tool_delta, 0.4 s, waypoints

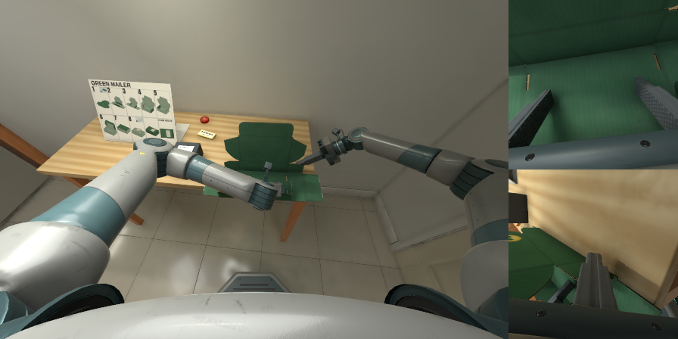R 208 609 505, -79 62 1, 62 78 -8, 0. L 37 628 411, 5 75 66, 100 0 -7, 125. Base. Head 0 52. Camera 1467, 0 79 61, 100 0 0

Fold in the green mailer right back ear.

R461501503499508491500 L491501506498497502500 B500500500 E500500
